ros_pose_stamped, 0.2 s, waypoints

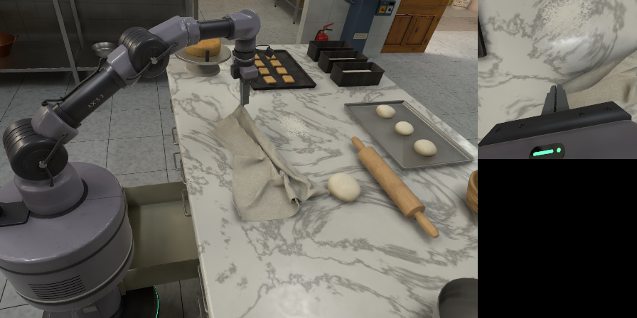R 288 -589 978, 5 -11 -99, -99 -13 -4, 2. Camera -628 -283 1533, 72 -24 -65, -25 -97 9
pose: {position: {x: 0.2885, y: -0.5887, z: 0.9778}, orientation: {x: 0.749, y: -0.660, z: 0.057, w: 0.025}}
gripper: {position: 0.0018}

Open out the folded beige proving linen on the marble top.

pose: {position: {x: 0.2953, y: -0.6329, z: 0.9765}, orientation: {x: 0.716, y: -0.684, z: 0.131, w: 0.052}}
gripper: {position: 0.0005}
